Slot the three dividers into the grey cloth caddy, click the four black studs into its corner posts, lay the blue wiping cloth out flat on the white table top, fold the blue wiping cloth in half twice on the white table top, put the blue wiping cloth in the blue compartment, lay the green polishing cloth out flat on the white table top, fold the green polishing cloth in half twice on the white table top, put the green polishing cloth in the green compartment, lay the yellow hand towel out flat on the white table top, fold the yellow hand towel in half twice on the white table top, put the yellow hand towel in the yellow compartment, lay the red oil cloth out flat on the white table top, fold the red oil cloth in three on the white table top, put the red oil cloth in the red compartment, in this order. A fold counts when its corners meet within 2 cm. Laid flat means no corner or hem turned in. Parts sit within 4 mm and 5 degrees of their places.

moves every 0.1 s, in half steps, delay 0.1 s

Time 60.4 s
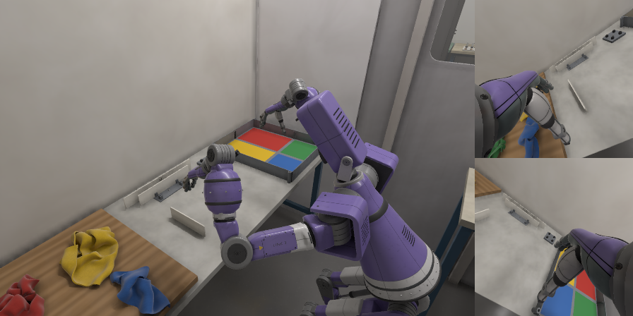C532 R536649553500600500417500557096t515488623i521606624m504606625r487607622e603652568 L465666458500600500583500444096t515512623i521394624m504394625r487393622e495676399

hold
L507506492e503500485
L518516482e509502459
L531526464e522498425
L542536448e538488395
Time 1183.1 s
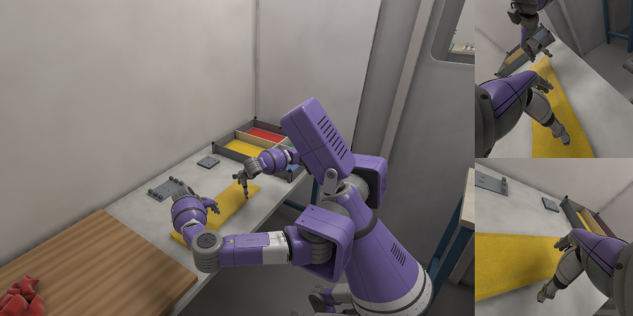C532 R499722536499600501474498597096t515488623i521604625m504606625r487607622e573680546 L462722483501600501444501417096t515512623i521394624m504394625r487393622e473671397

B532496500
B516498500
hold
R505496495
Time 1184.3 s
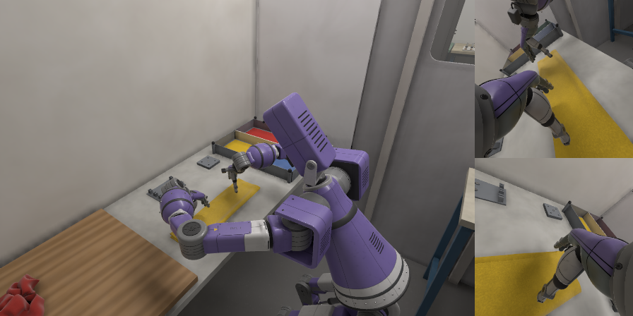C532 R489722546499600501474498597096t515488623i521604625m504606625r487607622e563680556 L452722493501600501444501417096t515512623i521394624m504394625r487393622e463671407

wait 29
R502504500 L502506500
R502508498 L502512498
R503514497 L503516497
R505518497 L503518497
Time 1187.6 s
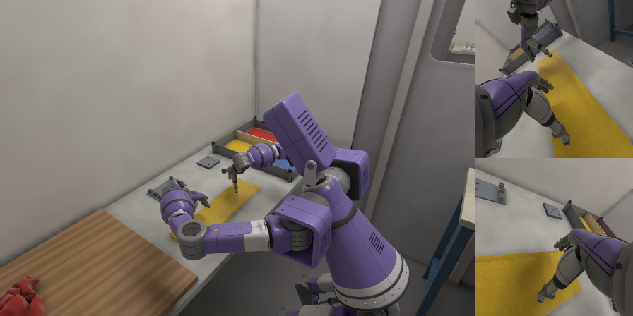C532 R489723546499600501475499597096t515488623i521604625m504606625r487607622e563681556 L452723493501600501444501417096t515512623i521394624m504394625r487393622e463672406

R506520499 L505518497
R504520499 L505518497
R503520497 L504520499
R505520497 L504520499
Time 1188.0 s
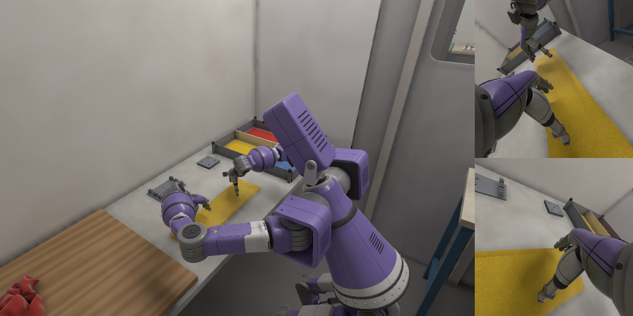C532 R490727545499600501474499597096t515488623i521604625m504606625r487607622e564683556 L453727492501600501444501417096t515512623i521394624m504394625r487393622e463674406

R503516497 L504516499
R503512497 L503510497
R502508498 L502504498
L500502500
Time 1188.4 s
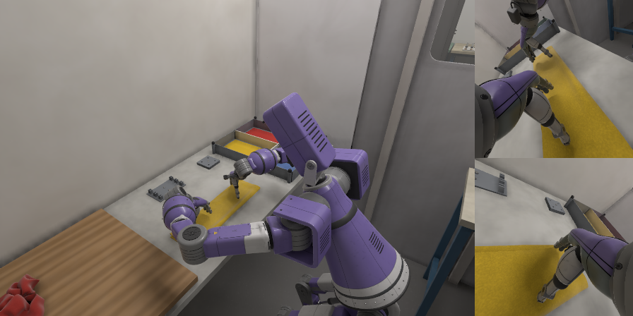C532 R491730545499600501474498597096t515488623i521604625m504606625r487607622e564685556 L454730492501600501444501417096t515512623i521394624m504394625r487393622e463676405

hold
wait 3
R500498500
R502498500
hold
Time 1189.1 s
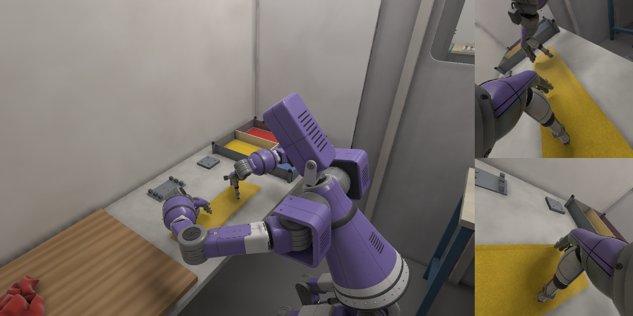C532 R491731544499600501474498597096t515488623i521604625m504606625r487607622e564685556 L454731492501600501444501417096t515512623i521394624m504394625r487393622e463676405

hold
hold
R500504500 L500502500
R498506500 L500506498
R498510500 L500510498
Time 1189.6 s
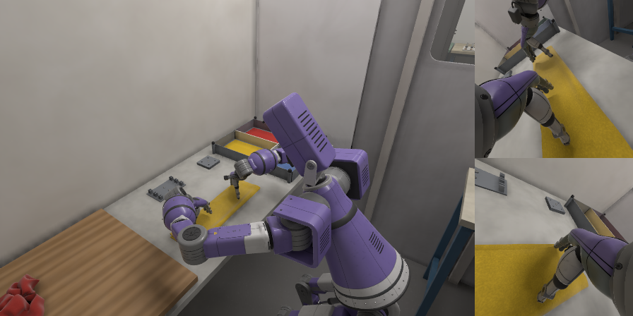C532 R492731544499600501474498597096t515488623i521604625m504606625r487607622e564685556 L454731492501600501444501417096t515512623i521394624m504394625r487393622e463676405

R500512500 L498512498
R502514500 L500514500
R500514500 L502514500
R500516500 L502514500
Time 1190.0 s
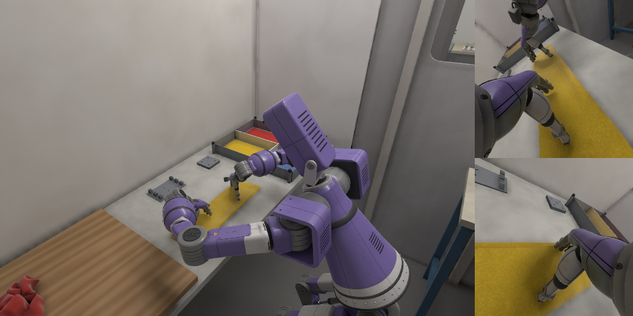C532 R491733544499600502474498597096t515488623i521604625m504606625r487607622e565687556 L454733492501600501444501417096t515512623i521394624m504394625r487393622e463677405

R500514498 L500512500
R500510500 L500510500
R500506500 L500508500
R500504500
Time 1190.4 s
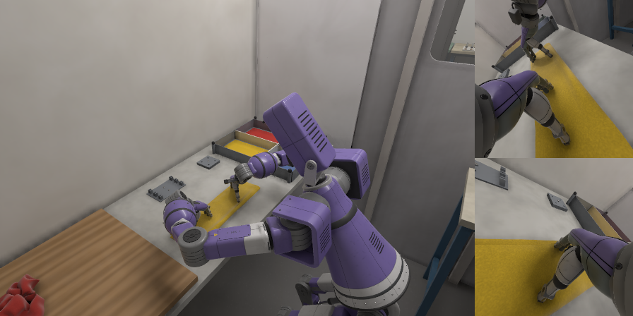C532 R491736544499600501474498597096t515488623i521604625m504606625r487607622e565688555 L454736492501600501444501417096t515512623i521394624m504394625r487393622e464678405

R500504500
hold
Ri500502499
Ri500503499 Lt501500500m501499500
R498502500 L500502500500498500500
R495502503500494498500 L503502497500494500500
